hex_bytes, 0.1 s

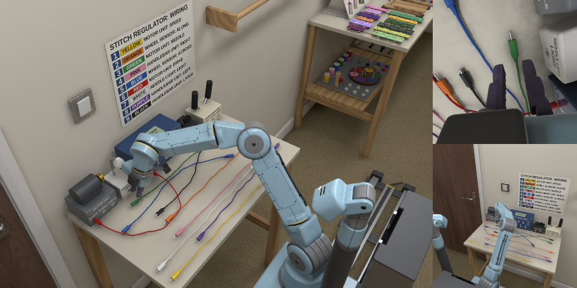R -268 1022 881, -26 96 -9, -71 -12 70, 20. Base. Camera 1939, 0 67 74, 100 1 0

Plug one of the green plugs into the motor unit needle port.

7EF8108087FE8067CBB77800800800
